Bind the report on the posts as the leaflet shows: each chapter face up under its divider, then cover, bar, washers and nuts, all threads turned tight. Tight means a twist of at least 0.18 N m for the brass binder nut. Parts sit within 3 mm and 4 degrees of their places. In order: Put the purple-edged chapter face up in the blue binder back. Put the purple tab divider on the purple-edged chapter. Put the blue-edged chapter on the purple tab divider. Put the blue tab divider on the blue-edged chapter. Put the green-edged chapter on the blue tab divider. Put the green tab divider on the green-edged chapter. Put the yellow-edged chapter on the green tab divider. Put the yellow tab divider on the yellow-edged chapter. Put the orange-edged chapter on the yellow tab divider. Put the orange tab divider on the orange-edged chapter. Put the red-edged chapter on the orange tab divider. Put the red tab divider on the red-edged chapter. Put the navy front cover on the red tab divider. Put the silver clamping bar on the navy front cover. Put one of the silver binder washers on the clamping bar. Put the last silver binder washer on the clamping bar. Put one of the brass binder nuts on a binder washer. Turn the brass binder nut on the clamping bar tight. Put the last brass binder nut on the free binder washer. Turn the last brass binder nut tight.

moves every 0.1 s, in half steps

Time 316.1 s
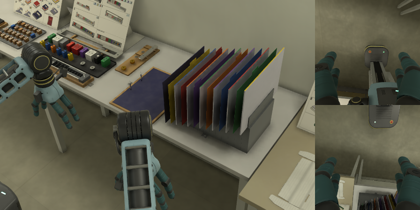C541 R477697401500600500413500549111t519434631i519566631m481566631r481434631e478678334 L406705481500600500587500451111t519566631i519434631m481434631r481566631e351680438

R498500499 L498500499
R498494499 L498496499
R498484499e500484502 L498484499e502486501
R498468499e500468502 L498468499e502470501
R498450499e500452502 L498450499e502454501
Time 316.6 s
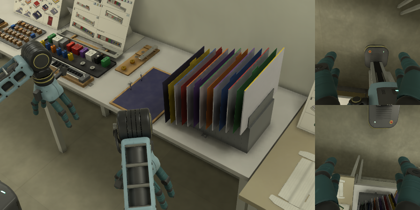C541 R477695401500600500413500549111t519434631i519566631m481566631r481434631e477676334 L406702482500600500587500451111t519566631i519434631m481434631r481566631e351679438

R497436497e497444505 L498436499e506448501
R498434499e497440505 L498434499e509446502
R498436499e497442505 L500436498e508446500
R498442499e499444504 L498442499e504446501
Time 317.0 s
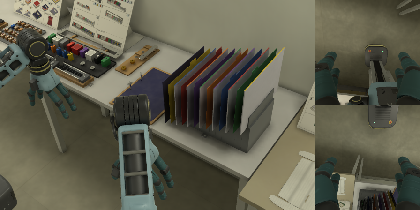C541 R477684401500600500413500549111t519434631i519566631m481566631r481434631e477667335 L406692481500600500587500451111t519566631i519434631m481434631r481566631e352670438

R498444499e500446502 L498444499e502446501
R498444499e500444502 L497444497e500446502
R500444498e500444502 L497444497e500446502
R500444498e500444502 L498444499e502446501
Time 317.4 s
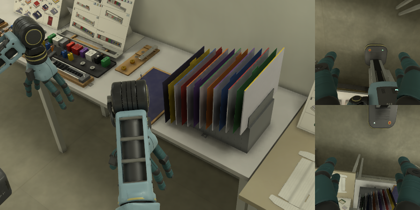C541 R477675401500600500413500549111t519434631i519566631m481566631r481434631e477658335 L406683481500600500587500451111t519566631i519434631m481434631r481566631e352661438

R498444499e500444502 L498444499e502446501
R498450499e504446499 L498452499e498444500
R498464499e505454497 L498464499e492450502
hold
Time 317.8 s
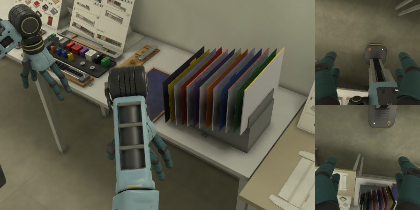C541 R477667401500600500413500549111t519434631i519566631m481566631r481434631e477649334 L406675481500600500587500451111t519566631i519434631m481434631r481566631e351652438

hold
R498496499
hold
hold
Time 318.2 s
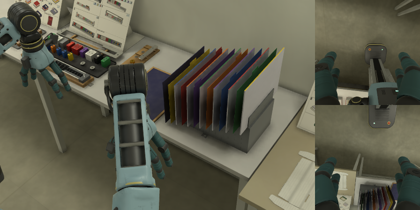C541 R477666401500600500413500549111t519434631i519566631m481566631r481434631e478648334 L406674482500600500587500451111t519566631i519434631m481434631r481566631e350650438

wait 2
R505504503502500501500
R522514513509500502500
R543532527517500504500e520514491
R571550541526500504500e529520483
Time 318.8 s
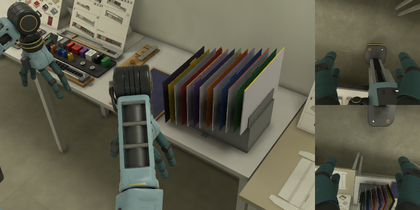C541 R480668404499600504413497549111t519434631i519566631m481566631r481434631e479649333 L405674482500600500587500451111t519566631i519434631m481434631r481566631e350650438

R597572553534498506500e538530479
R622594564542496504500e549540472 L499498496
R641618567549496501500e556552468
R655644566554494495500e561564463
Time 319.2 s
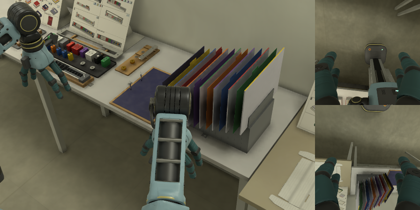C541 R498682414495597524412484546111t519434631i519566631m481566631r481434631e486654330 L406674481500600500587500451111t519566631i519434631m481434631r481566631e350650438

R658668561557492491500e564576458
R650692553560488484500e566588458
R628708546560486478500e562596459
R597710539561486473500e556602460
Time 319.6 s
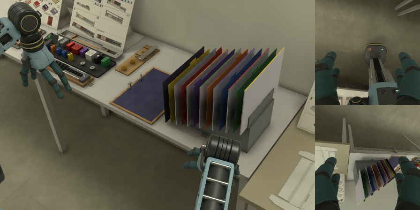C541 R523711424498585553409476534111t519434631i519566631m481566631r481434631e497668323 L406674481500600500587500451111t519566631i519434631m481434631r481566631e350650438

R564692536563488469500e547602464
R535662535566492464500e538598469
R507628531567498462500
R488598526567502462500
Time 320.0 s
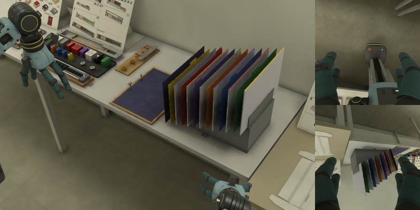C541 R533740431507561579404484521111t519434631i519566631m481566631r481434631e504684318 L406674481500600500587500451111t519566631i519434631m481434631r481566631e350650438

R469570516566504464500
R456550506562506467500
R450532495557508472500
R448520490550510476500
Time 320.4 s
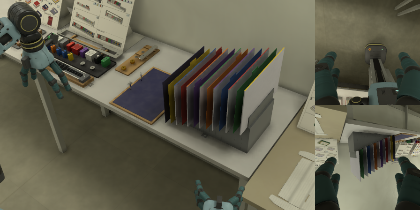C541 R528749434517528594402495520111t519434631i519566631m481566631r481434631e506695316 L406674481500600500587500451111t519566631i519434631m481434631r481566631e350650438

R451510485545512481500
R457504483538510485500
R463500484528508489500
R474498488519506493500
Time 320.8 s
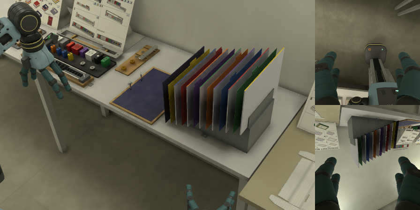C541 R521750431525505597403500525111t519434631i519566631m481566631r481434631e507703315 L406674481500600500587500451111t519566631i519434631m481434631r481566631e350650438

R484498492
R491498496506502499500
hold
hold
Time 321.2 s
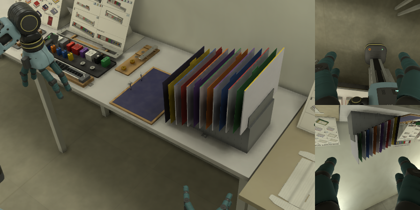C541 R519750431526500596404500526111t519434631i519566631m481566631r481434631e507705315 L406674481500600500587500451111t519566631i519434631m481434631r481566631e350650438

hold
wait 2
R498496499
R496496499
hold
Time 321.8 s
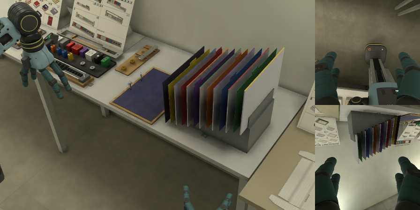C541 R519750431526500596404500526111t519434631i519566631m481566631r481434631e507705315 L406674481500600500587500451111t519566631i519434631m481434631r481566631e350650438

R496496499
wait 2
R498498499
Rt500508500i500492500m500492500r500508500
Rt500512500i500488500m500488500r500512500
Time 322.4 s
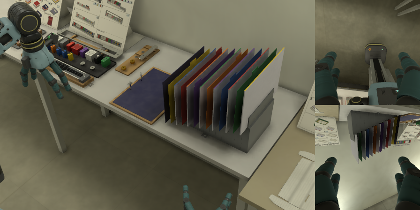C541 R519749431526500596404500526111t519436631i519565631m481565631r481435631e507705315 L406674481500600500587500451111t519566631i519434631m481434631r481566631e350650438

R498498500t500511500i500489500m500489500r500511500
Rt500511499i500489499m500489499r500511499
Rt500511500i500489500m500489500r500511500
Rt500511500i500489500m500489500r500511500
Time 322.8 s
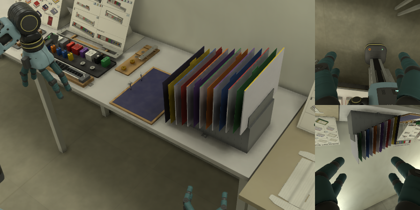C541 R519749431526500596404500526083t519451631i519550631m481550631r481450631e507705315 L406674481500600500587500451111t519566631i519434631m481434631r481566631e350650438

Rt500512500i500488500m500488500r500512500
Rt500512500i500489500m500489500r500511500
Rt500512500i500489500m500489500r500511500
Rt500512500i500488500m500488500r500512500
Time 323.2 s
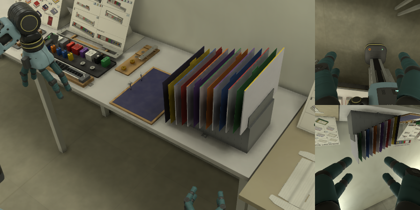C541 R519749431526500596404500526056t519465631i519538631m481538631r481462631e507705315 L406674481500600500587500451111t519566631i519434631m481434631r481566631e350650438

Rt500512500i500488500m500488500r500512500
Rt500512500i500488500m500488500r500512500
Rt500512500i500487500m500487500r500513500
Rt500511500i500487500m500487500r500513500
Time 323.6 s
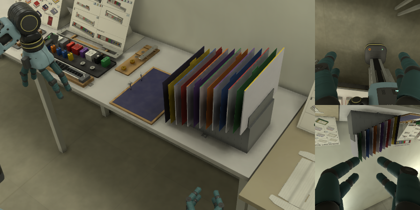C541 R519749431526500596404500526028t519480631i519524631m481524632r481476632e507705315 L406674481500600500587500451111t519566631i519434631m481434631r481566631e350650438

Rt500506500i500489500m500492500r500508500
Rt500504500i500494500m500494500r500506500
Rt500503499i500496499m500495499r500505499
Rt500501500m500497500r500503500
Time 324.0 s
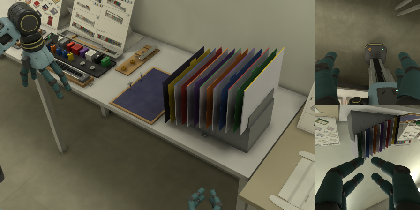C541 R519749431526500596404500526011t519487631i519514631m481515631r481485631e507705315 L406674481500600500587500451111t519566631i519434631m481434631r481566631e350650438

Ri500499500
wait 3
L498502500500502500500
L504512501498508500500
L515530501497518503500e511518520
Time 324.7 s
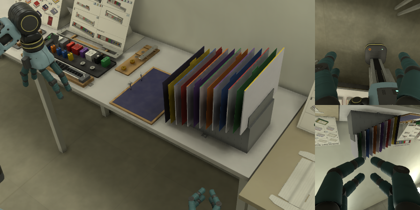C541 R519749431526500596404500526010t519487631i519514631m481513631r481487631e507705315 L406674481500600500587500450111t519566631i519434631m481434631r481566631e351650438

L527554500493532504500e516528533
L541576499489546505500e519542547
L551594498486560503500e522554560
L560610494485572499500e525568570
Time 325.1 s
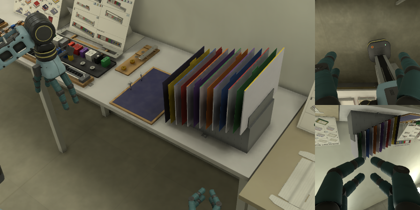C541 R519749431526500596404500526010t519487631i519514631m481513631r481487631e507705315 L412685481496600495573500432111t519566631i519434631m481434631r481566631e354655445

L563618489484582493500e522584575
L566622484482590486500e520602577
L566620484482594475500e516616576
L563614487484592465500e509632574
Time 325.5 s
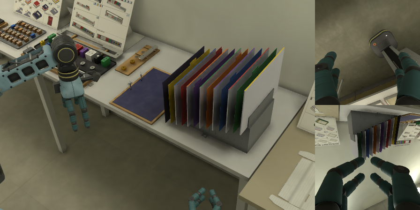C541 R519749431526500596404500526010t519487631i519514631m481513631r481487631e507705315 L424705479496599488532489406111t519566631i519434631m481434631r481566631e357670457

L557606497487586454500e499644566
L545594510492578447500e490654556
L530584530498566441500e479660544
L512576553504552437500e470660532
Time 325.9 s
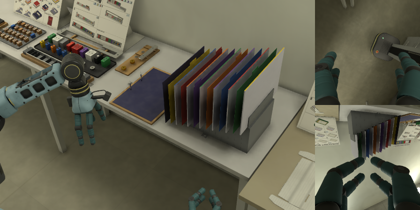C541 R519749431526500596404500526010t519487631i519514631m481513631r481487631e507705315 L433721480515597479482482403111t519566631i519434631m481434631r481566631e357694467

L491574576510538438500e462660515
L465574595515522443500e455652502
L441576608522510452500e446642488
L416578616526498461500e442628479
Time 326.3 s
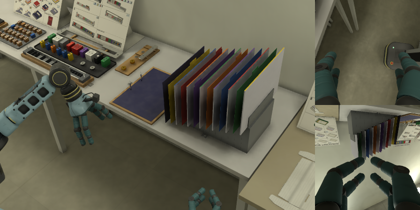C541 R519749431526500596404500526010t519487631i519514631m481513631r481487631e507705315 L431733493542589480462498408111t519566631i519434631m481434631r481566631e349719468

L397580615527490473500e442612471
L387578605526486481500e445596468
L384574591524484490500e449578467
L390566575522484497500e458562469
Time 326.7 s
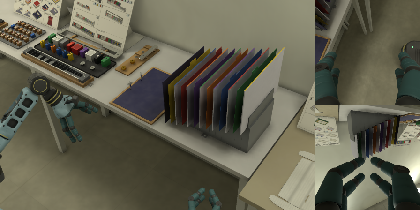C541 R519749431526500596404500526010t519487631i519514631m481513631r481487631e507705315 L414746512555584495468516407111t519566631i519434631m481434631r481566631e340736463

L407552557519486502500e465546473
L431538537513490503500e477530481
L458520520e487516489
L480508509
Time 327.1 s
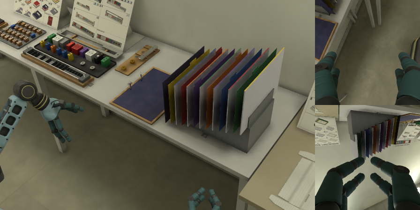C541 R519749431526500596404500526010t519487631i519514631m481513631r481487631e507705315 L401753520554584506474524406111t519566631i519434631m481434631r481566631e335742460

hold
hold
L500498498500498500500
hold
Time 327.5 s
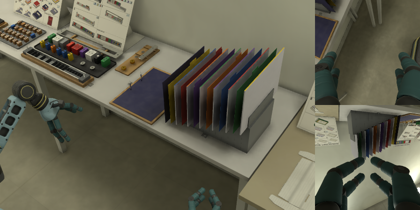C541 R519749431526500596404500526010t519487631i519514631m481513631r481487631e507705315 L401753521554584506474524406111t519566631i519434631m481434631r481566631e335742460

hold
B502503498
B507508495
B512515492
